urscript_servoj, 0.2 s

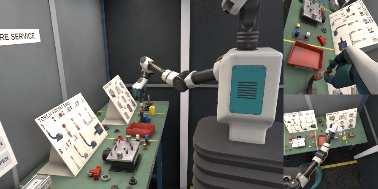R joints 59 33 49 56 -109 -79, 550 -429 183, 0 0 -100, 33 94 0, 2, tips 15 34 125, 16 58 126, 6 44 74, -10 40 66, -22 39 59. Torso joints 456. Base. Camera 40 829 600, 36 -89 -27, -93 -36 -4
servoj([1.0350, 0.5694, 0.8580, 0.9857, -1.8975, -1.3800])
rq_move(249)
set_thumb([0.015, 0.034, 0.125])
set_index([0.016, 0.058, 0.126])
set_middle([0.006, 0.044, 0.074])
set_ring([-0.010, 0.040, 0.066])
set_little([-0.022, 0.039, 0.059])
set_torso([0.456])
set_base([0.000, 0.000, 0.0000])

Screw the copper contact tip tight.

servoj([0.8752, 0.6230, 1.1065, 1.0654, -1.7866, -1.0765])
rq_move(255)
set_thumb([0.016, 0.047, 0.121])
set_index([0.018, 0.047, 0.122])
set_middle([0.006, 0.044, 0.071])
set_ring([-0.010, 0.040, 0.063])
set_little([-0.021, 0.040, 0.057])
set_base([0.000, 0.000, -0.0002])
